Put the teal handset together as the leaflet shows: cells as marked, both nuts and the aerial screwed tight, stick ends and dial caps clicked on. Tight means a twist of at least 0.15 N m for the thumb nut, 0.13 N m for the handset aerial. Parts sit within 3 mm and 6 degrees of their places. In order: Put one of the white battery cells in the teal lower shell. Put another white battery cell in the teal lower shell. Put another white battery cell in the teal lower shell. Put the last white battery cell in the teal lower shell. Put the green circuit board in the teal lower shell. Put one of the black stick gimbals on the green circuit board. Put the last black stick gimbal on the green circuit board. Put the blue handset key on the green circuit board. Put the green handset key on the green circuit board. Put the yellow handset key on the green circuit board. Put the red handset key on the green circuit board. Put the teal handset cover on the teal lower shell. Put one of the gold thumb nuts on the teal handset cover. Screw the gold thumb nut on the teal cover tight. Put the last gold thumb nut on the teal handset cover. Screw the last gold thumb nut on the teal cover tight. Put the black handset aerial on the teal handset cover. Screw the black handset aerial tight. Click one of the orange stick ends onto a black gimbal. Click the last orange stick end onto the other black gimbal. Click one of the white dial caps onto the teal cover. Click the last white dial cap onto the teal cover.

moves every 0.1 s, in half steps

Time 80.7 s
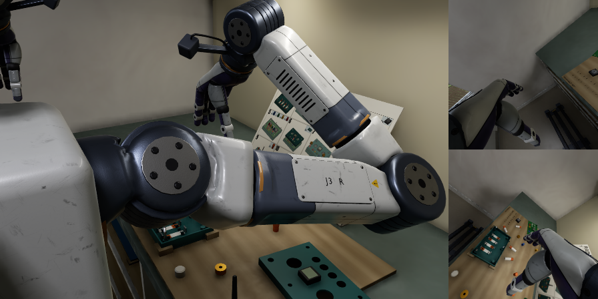C524 R495564416500600500451500587096t515488623i521606624m504606625r487607622l472604602e560569363 L395548435500600500549500413096t515512623i521394624m504394625r487393622l472396602e351515353

hold
B501500498
B504500493
B509500485
B515500478
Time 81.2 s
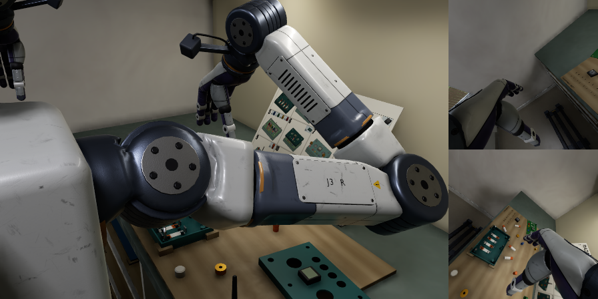C524 R497563416500600500453500588096t515488623i521606624m504606625r487607622l472604602e561569362 L397548437500600500547500412096t515512623i521394624m504394625r487393622l472396602e351515356

B521500470
B526501463
B530502456
B535503449
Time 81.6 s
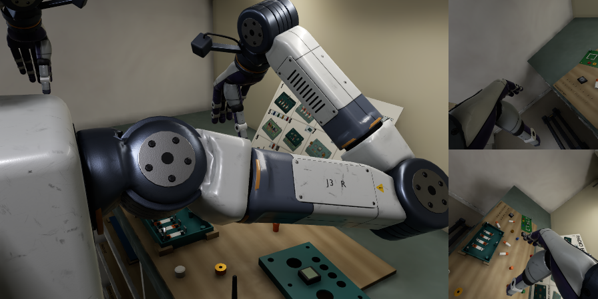C524 R503564419500600500460500592096t515488623i521606624m504606625r487607622l472604602e562570359 L405548448500600500540500408096t515512623i521394624m504394625r487393622l472396602e353515373

B540505443
B546507436
B551510432
B555514427
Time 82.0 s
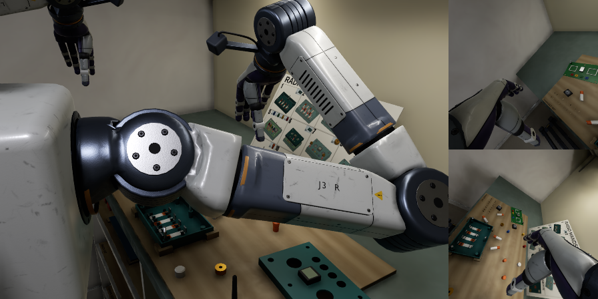C524 R514564421500600500478500598096t515488623i521606624m504606625r487607622l472604602e561570352 L424548468500600500522500402096t515512623i521394624m504394625r487393622l472396602e357515403

B559518422
B562522419
B563527417
B564532414
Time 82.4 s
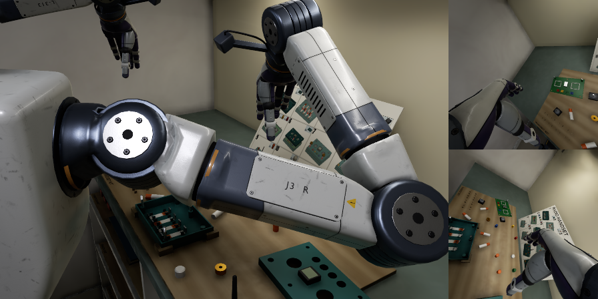C524 R522564422500600500501500600096t515488623i521606624m504606625r487607622l472604602e551570344 L444548488500600500499500400096t515512623i521394624m504394625r487393622l472396602e365515439

B564537411
B563542411
B560545411
B557549411
